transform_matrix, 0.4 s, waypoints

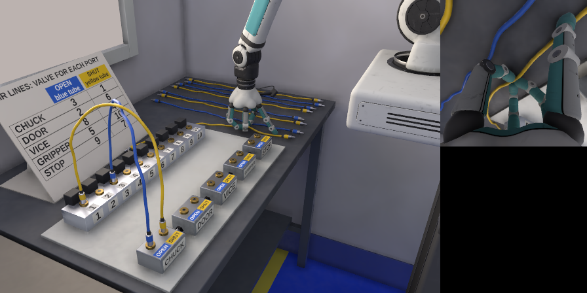R 550 -186 868, 1 -1 -100, 17 99 -1, 3, tips 0 -10 133, 99 -32 141, 6 7 132, -6 8 133, -90 -29 144. Base. Camera 54 900 1442, 42 -77 -47, -88 -47 -1
matrix: -0.986 0.166 0.007 0.550 0.166 0.986 -0.010 -0.186 -0.008 -0.008 -1.000 0.868; gripper: 0.003; thumb: 0.000 -0.010 0.133; index: 0.099 -0.032 0.141; middle: 0.006 0.007 0.132; ring: -0.006 0.008 0.133; little: -0.090 -0.029 0.144
base: 0.000 0.000 0.000

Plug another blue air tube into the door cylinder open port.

matrix: -0.986 0.166 0.002 0.549 0.166 0.986 -0.002 -0.185 -0.002 -0.002 -1.000 0.863; gripper: 0.000; thumb: 0.000 0.000 0.125; index: 0.100 -0.032 0.140; middle: 0.001 0.000 0.126; ring: 0.000 0.000 0.126; little: -0.090 -0.029 0.145
